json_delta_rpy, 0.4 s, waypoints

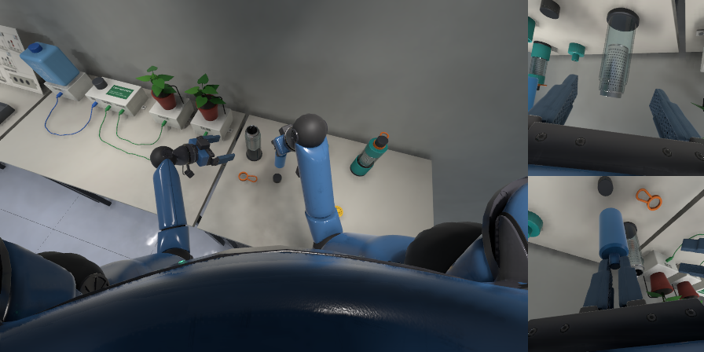R 476 -90 276, 42 16 -89, -36 93 0, 13. L 558 115 176, 46 -73 -50, 85 53 0, 94. Base. Camera 93 -4 850, 44 -3 -90, -7 -100 0

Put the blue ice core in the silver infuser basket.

{"right": {"position": {"x": 133.9, "y": 78.8, "z": 25.1}, "rotation": {"roll": 0.5, "pitch": -0.4, "yaw": 6.0}, "grip": 0.01}, "left": {"position": {"x": 0.0, "y": -0.1, "z": 0.1}}}
